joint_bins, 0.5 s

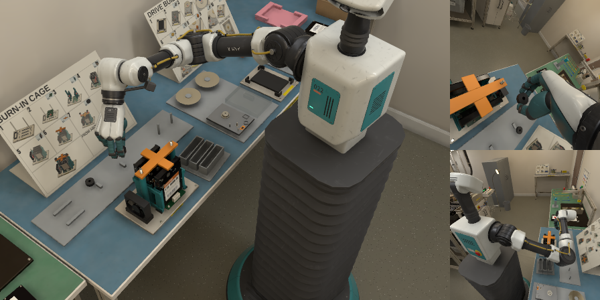R joints 12 65 109 83 -75 -22, 434 -402 1099, 1 0 -100, 76 65 0, 22, tips 15 27 124, 24 65 125, 6 65 125, -10 43 56, -22 42 51. Torso joints 454. Base. Camera 894 483 2154, -47 -48 -74, -71 70 1

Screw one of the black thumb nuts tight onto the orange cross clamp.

122 137 131 134 137 129 20 128 128 128 128 128 128 128 128 128 128 128 128 128 128 128 128 129 128 128
